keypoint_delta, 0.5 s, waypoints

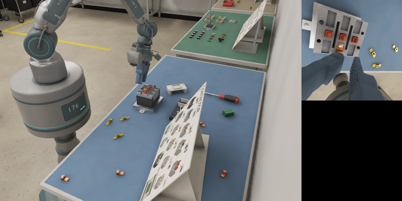R -66 599 1028, -17 93 -33, -42 -37 -83, 16. Base. Camera 732, -1 57 82, 100 2 0

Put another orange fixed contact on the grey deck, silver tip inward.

R465502391479501524443497547 B500500500
